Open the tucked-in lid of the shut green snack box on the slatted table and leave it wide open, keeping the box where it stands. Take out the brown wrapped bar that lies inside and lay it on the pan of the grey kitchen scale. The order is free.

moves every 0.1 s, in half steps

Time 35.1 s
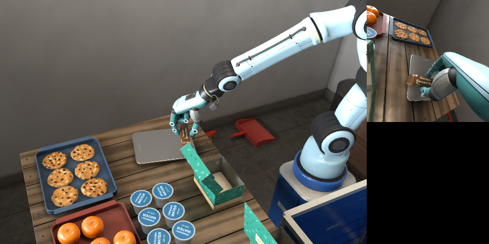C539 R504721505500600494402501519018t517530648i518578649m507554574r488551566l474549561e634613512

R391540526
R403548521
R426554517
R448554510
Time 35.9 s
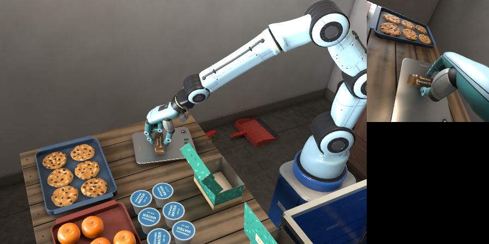C539 R484736509499600495402500519018t517530648i518578649m507554574r488551566l474549561e606620512

hold
R500500500
hold
hold
R500504500
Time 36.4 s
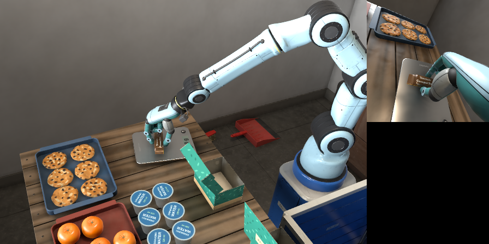C539 R483736509499600495402500519018t517530648i518578649m507554574r488551566l474549561e606620512

R500508500t501511497i501489497
R500508500t500504499i500496499
Rt500499500i500501500
hold
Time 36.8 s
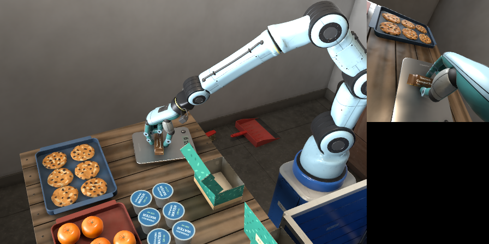C539 R483738509499600495402500519020t517529648i518579649m507554575r488551566l474549561e605620512

Ri501501500
Rt500499500i500501500
Rt500497500i500503500
Rt500495500i500505500m500499504r500498503l500499502
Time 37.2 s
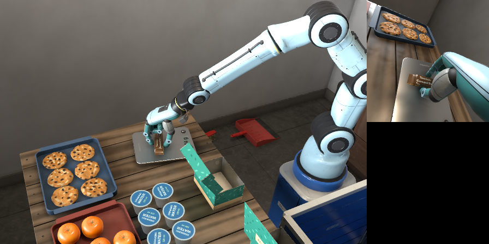C539 R483738509499600495402500519023t517527648i518582649m507554575r488551566l474549561e605620512

Rt500496500i500505500m500498508r500499505l500499504
Rt501499500m500498509r500496506l501497505
R501496501t501499500i500503500m500499508r500499507l501498506
R501476501t501496500i500505500m500500506l500500504
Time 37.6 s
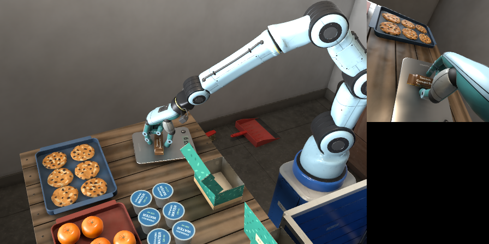C539 R483737509499600495402500519027t518524648i518587649m507551585r488548574l474546567e605620512

R503450500t500493500i500508500m500500503r500501504l500500504
R508422500t500490500i500510500m500500502
R517408499t500489500i500511500r500500502l501500502
R538406499t500488500i500511500r500500502l501500501
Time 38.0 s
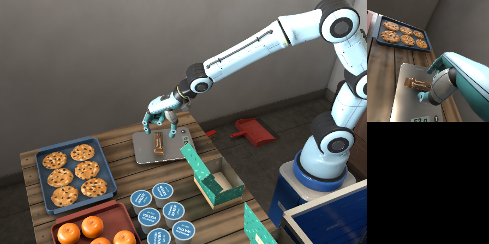C539 R485725509498600495402499519042t518515648i518597649m507551588r488548577l474547570e612616512

R557412500t500488500i500511500
R568424502t500491500i500509500
R565438502
R544462502
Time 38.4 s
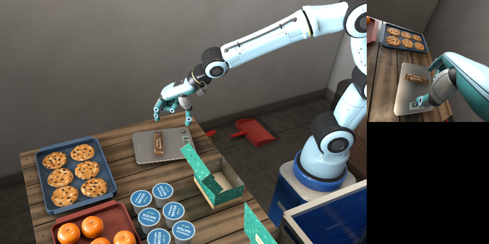C539 R497710510498600495402499519060t518502648i518609649m507551588r488548578l475547571e628612513

R521484500
hold
hold
hold
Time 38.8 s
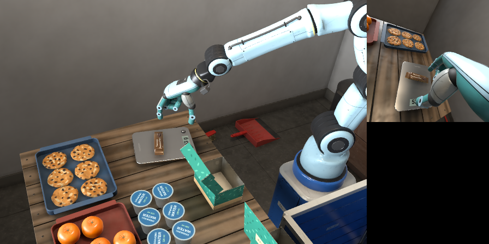C539 R499709510499600495402500519061t518502648i518609649m507551588r488548578l475547571e631612513

hold
hold
hold
hold
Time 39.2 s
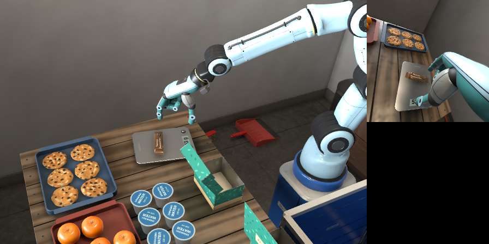C539 R499709510499600495402500519061t518502648i518609649m507551588r488548578l475547571e631612513

done
